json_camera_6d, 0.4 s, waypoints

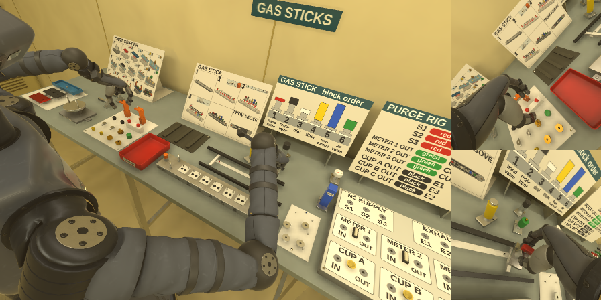R 162 78 819, -7 74 66, 73 -42 54, 17, tips 15 32 124, 24 63 125, 6 65 125, -10 42 57, -21 41 52. L -431 -192 900, -8 75 66, -71 42 -57, 43, tips 15 -18 125, 23 -76 126, 6 -75 125, -10 -40 66, -21 -39 59. Base. Camera 1520, 8 -75 -66
{"right": {"position": [0.162, 0.078, 0.819], "rotation": [-0.680, -0.523, 0.514, 0.730, -0.416, 0.542], "gripper": 0.017, "thumb": [0.015, 0.032, 0.124], "index": [0.024, 0.063, 0.125], "middle": [0.006, 0.065, 0.125], "ring": [-0.010, 0.042, 0.057], "little": [-0.021, 0.041, 0.052]}, "left": {"position": [-0.431, -0.192, 0.900], "rotation": [0.704, 0.511, -0.493, -0.705, 0.423, -0.569], "gripper": 0.043, "thumb": [0.015, -0.018, 0.125], "index": [0.023, -0.076, 0.126], "middle": [0.006, -0.075, 0.125], "ring": [-0.010, -0.040, 0.066], "little": [-0.021, -0.039, 0.059]}, "base": [0.000, 0.000, 0.000]}

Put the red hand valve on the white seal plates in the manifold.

{"right": {"position": [0.058, 0.060, 0.823], "rotation": [-0.741, -0.487, 0.462, 0.667, -0.454, 0.591], "gripper": 0.002, "thumb": [0.018, 0.057, 0.115], "index": [0.022, 0.050, 0.121], "middle": [0.006, 0.052, 0.120], "ring": [-0.010, 0.042, 0.056], "little": [-0.021, 0.041, 0.051]}, "left": {"position": [-0.432, -0.192, 0.900], "rotation": [0.704, 0.511, -0.493, -0.705, 0.423, -0.569], "gripper": 0.043, "thumb": [0.014, -0.018, 0.125], "index": [0.023, -0.075, 0.126], "middle": [0.006, -0.075, 0.125], "ring": [-0.010, -0.040, 0.066], "little": [-0.021, -0.039, 0.059]}, "base": [0.000, 0.000, 0.000]}
